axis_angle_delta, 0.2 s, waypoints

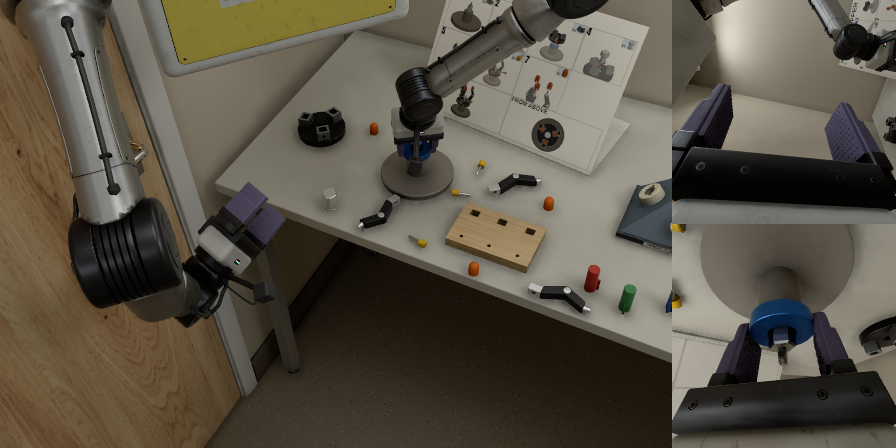R 232 -279 81, 30 -8 -95, 23 97 -1, 54. L -28 69 290, 38 -85 37, 37 -23 -90, 94. Base. Camera -833 138 1100, 66 -15 -73, -30 -95 -9

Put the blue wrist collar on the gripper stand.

right position: -0.1 0.0 -0.2; gripper: 4.3
left position: 0.0 0.0 0.0
base: 0.0 0.0 0.0
